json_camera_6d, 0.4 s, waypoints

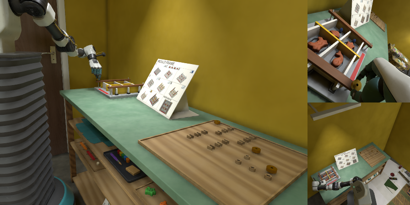R -414 -182 1503, -4 96 27, 59 24 -77, 12, tips 16 28 124, 15 66 125, 6 44 63, -10 43 56, -22 42 51. Base. Camera 1126, 5 -96 -27
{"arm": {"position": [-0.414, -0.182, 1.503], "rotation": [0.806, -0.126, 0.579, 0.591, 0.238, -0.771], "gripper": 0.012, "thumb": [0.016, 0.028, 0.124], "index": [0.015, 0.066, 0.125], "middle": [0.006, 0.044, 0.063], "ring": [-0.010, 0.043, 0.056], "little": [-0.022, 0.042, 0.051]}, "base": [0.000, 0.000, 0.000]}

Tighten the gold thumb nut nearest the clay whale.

{"arm": {"position": [-0.414, -0.181, 1.503], "rotation": [0.370, -0.236, 0.899, 0.928, 0.142, -0.345], "gripper": 0.022, "thumb": [0.015, 0.021, 0.124], "index": [0.015, 0.072, 0.126], "middle": [0.006, 0.044, 0.069], "ring": [-0.010, 0.042, 0.060], "little": [-0.022, 0.040, 0.054]}, "base": [0.000, 0.000, 0.000]}
